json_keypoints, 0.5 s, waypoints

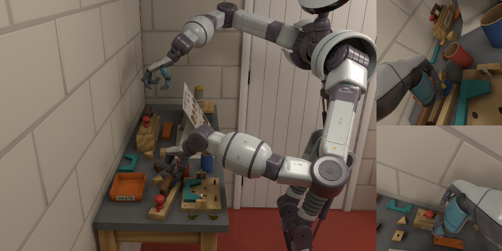R 758 -149 307, 6 13 -99, 96 -27 2, 23, tips 24 28 133, 25 88 135, 8 54 93. L 697 263 64, 29 11 -95, -59 80 -9, 0, tips 24 -50 133, 28 -64 134, 9 -54 88. Base. Camera 692 1511 815, -5 -92 -39, -100 5 0
{"right": {"points": [750.9, -164.7, 425.3, 737.2, -143.2, 306.1, 778.8, -154.8, 307.0], "thumb": [24.2, 27.6, 132.9], "index": [25.0, 88.4, 134.8], "middle": [8.5, 54.1, 92.6]}, "left": {"points": [661.8, 249.7, 178.3, 690.9, 271.1, 63.4, 702.7, 255.0, 65.1], "thumb": [24.1, -49.9, 132.7], "index": [28.1, -63.6, 134.1], "middle": [8.8, -54.3, 87.9]}, "base": [0.0, 0.0, 0.000]}

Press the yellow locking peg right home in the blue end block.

{"right": {"points": [751.7, -164.3, 424.7, 737.8, -142.8, 305.5, 779.7, -154.4, 306.4], "thumb": [24.3, 27.1, 133.4], "index": [24.9, 88.5, 134.8], "middle": [8.5, 54.3, 92.2]}, "left": {"points": [661.4, 249.1, 161.5, 690.2, 270.5, 46.6, 702.0, 254.5, 48.3], "thumb": [27.0, -66.1, 123.4], "index": [31.8, -49.1, 125.2], "middle": [8.8, -54.4, 79.9]}, "base": [0.0, -0.1, 0.000]}
